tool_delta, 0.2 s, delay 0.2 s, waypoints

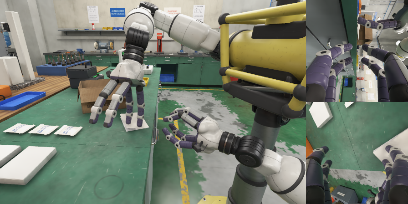R -126 300 565, -18 89 -42, 36 46 81, 202, tips 29 -117 235, 29 117 234, -29 116 235, -29 -116 235. L 86 375 684, -80 0 61, 0 -100 0, 33, tips 29 29 235, 29 -29 234, -29 -30 235, -29 30 235. Camera 376, 0 36 93, 100 -1 0

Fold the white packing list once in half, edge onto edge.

R477505499501487477500t500500500i500501501m500500501r500500500 L501500500t500499500i500501500m500501500r500500500
